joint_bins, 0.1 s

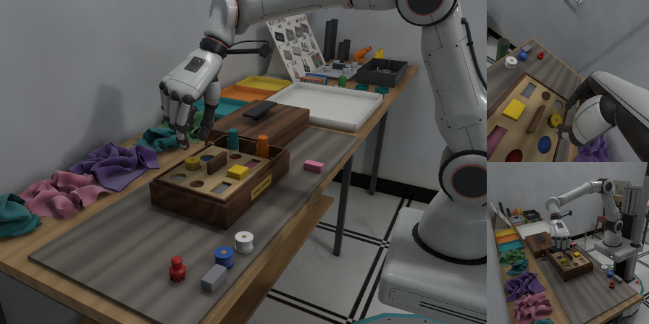R joints 0 17 86 15 81 -118, 641 127 150, 10 -2 -99, 17 99 0, 23, tips 22 36 176, 22 98 178, 8 62 105, -14 57 93, -31 55 84. Torso joints 355. Camera 150 904 536, 38 -81 -44, -90 -43 1

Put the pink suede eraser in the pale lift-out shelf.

133 122 135 126 134 122 43 128 128 128 128 128 128 128 128 128 128 128 128 128 128 128 128
